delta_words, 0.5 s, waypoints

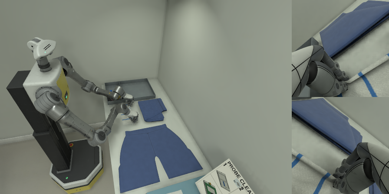R -48 1142 990, 1 100 1, 97 -1 25, 0, tips 17 38 134, 25 51 135, 7 52 136, -11 52 132. L -98 1141 1201, 2 100 1, -97 2 -25, 0, tips 17 -39 135, 26 -52 135, 7 -52 136, -11 -52 131. Base. Camera 1159, 4 65 76, 100 -6 0

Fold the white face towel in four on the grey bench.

R right 11 down 4 away 2 tipaway 0 open 54t496476500i500535499m500534498r500529500 L right 10 down 5 away 4 tipaway 0 open 50t496525499i497468500m499471500r500471500 B500500500
